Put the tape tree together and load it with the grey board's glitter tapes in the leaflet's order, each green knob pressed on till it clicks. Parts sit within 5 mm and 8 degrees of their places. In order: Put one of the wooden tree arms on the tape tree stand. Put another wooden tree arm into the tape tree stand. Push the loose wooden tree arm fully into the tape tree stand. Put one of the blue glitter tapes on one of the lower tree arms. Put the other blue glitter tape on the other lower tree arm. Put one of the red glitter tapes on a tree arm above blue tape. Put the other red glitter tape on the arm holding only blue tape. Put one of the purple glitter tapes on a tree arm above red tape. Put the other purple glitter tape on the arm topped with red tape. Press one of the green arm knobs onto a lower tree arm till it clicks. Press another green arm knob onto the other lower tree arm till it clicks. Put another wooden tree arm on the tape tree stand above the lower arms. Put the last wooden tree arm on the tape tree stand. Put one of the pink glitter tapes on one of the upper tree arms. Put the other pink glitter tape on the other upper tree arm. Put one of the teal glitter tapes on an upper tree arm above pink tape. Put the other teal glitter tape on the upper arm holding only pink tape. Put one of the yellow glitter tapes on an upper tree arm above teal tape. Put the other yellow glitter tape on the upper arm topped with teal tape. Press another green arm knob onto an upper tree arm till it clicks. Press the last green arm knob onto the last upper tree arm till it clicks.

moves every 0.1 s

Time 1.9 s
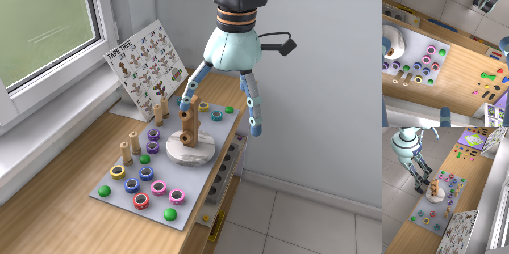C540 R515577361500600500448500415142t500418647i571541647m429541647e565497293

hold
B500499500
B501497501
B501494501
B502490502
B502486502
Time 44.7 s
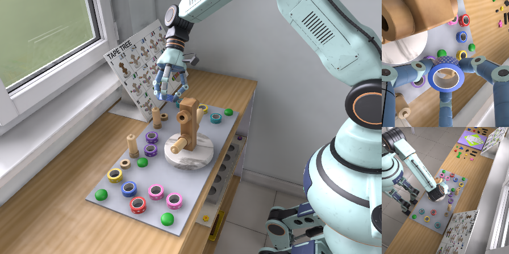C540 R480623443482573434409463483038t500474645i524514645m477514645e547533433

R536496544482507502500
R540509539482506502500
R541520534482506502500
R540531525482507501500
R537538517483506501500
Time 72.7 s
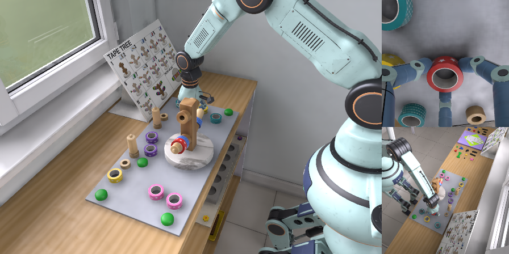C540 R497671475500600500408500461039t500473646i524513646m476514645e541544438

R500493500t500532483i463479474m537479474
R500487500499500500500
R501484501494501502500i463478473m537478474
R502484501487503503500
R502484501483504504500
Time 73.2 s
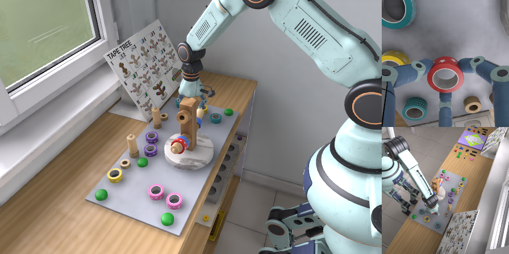C540 R498664475498600491407495463038t500474645i523513645m477514645e544542439

R503485499481505504500
R505485498481505504500
R506486498481504505500
R507488497481504505500
R507489495481505504500
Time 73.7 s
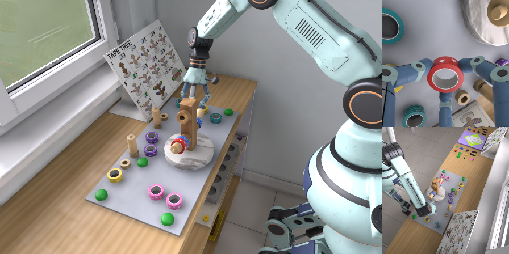C540 R500656473488590459406477476038t500474645i523513645m477514645e550545448

R508489494481505504500
R509490494481505505500
R509492494481504505500
R509493493481504504500
R509493492481505504500
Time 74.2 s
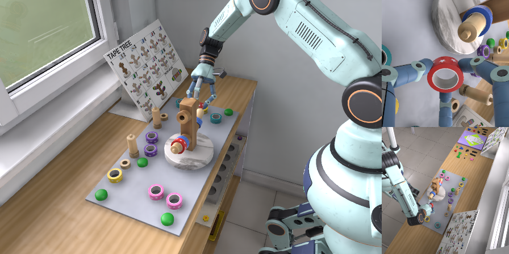C540 R504650469478570432407465494038t500474645i523513645m477514645e554551456

R508493492481505504500
R508494492481504504500
R508495492481504505500
R508497492482504504500
R507497493484504504500
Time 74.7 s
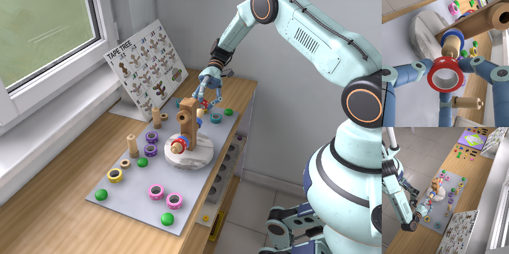C540 R508647464467541415410460515038t500474645i523513645m477514645e558560463

R505497495487503503500
R504498496491502502500
R502500497495501501500
hold
hold
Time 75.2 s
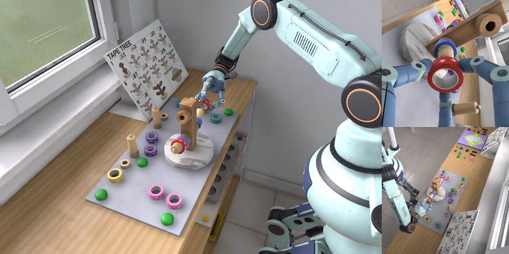C540 R510645462463528411412460524038t500474645i523513645m477514645e559565465

hold
R496501494501499499500i464478474m536478475
R493503488502498499500
R493503486
R495504488
